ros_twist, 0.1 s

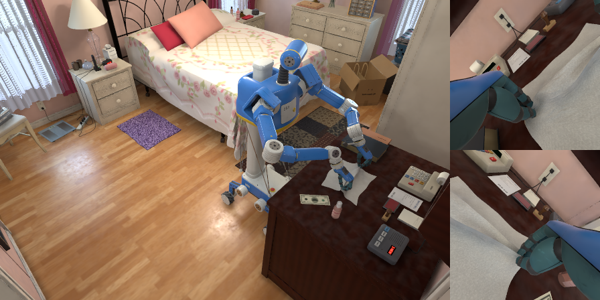R 645 -162 873, 0 0 -100, 100 2 0, 0, tips 16 41 122, 21 55 124, 4 57 124. L 637 65 873, 0 0 -100, -100 0 0, 0, tips 16 -36 126, 22 -50 126, 4 -50 126. Base. Camera 1011 -1387 2121, -55 51 -66, 69 72 -2

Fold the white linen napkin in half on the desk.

right_twist: {linear: {x: -0.005, y: -0.004, z: 0.027}, angular: {x: 0.00, y: 0.00, z: 0.00}}
right_gripper: {position: 0.000}
right_thumb: {thumb_x: 0.000, thumb_y: 0.000, thumb_z: 0.000}
right_index: {index_x: 0.000, index_y: 0.000, index_z: 0.000}
right_middle: {middle_x: 0.000, middle_y: 0.000, middle_z: 0.000}
left_twist: {linear: {x: -0.002, y: 0.000, z: 0.023}, angular: {x: 0.00, y: 0.00, z: 0.00}}
left_gripper: {position: 0.000}
left_thumb: {thumb_x: 0.000, thumb_y: 0.000, thumb_z: 0.000}
left_index: {index_x: 0.000, index_y: 0.000, index_z: 0.000}
left_middle: {middle_x: 0.000, middle_y: 0.000, middle_z: 0.000}
cmd_vel: {linear: {x: 0.000, y: 0.000}, angular: {z: 0.00}}
